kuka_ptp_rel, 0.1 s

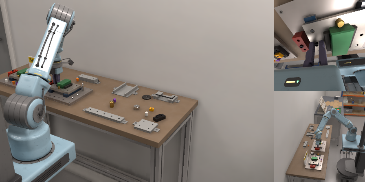R joints -9 45 35 99 -48 54 -133, 514 281 55, 0 0 -100, -3 -100 0, 12. Torso joints 530. Base. Camera -611 -850 743, 78 45 -43, 50 -87 0

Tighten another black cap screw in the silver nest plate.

PTP_REL {A1 -0.09, A2 0.06, A3 0.02, A4 -0.34, A5 0.01, A6 0.31, A7 -0.19}
